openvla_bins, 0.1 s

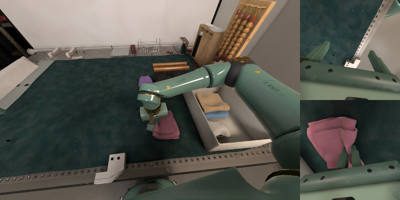R 31 111 501, 15 62 77, -98 19 4, 10. L -447 78 269, -1 61 79, 24 77 -59, 106. Base. Camera 1289, 0 -65 -76

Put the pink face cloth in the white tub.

130 124 124 127 127 129 14 128 128 128 128 128 128 245 128 128 128
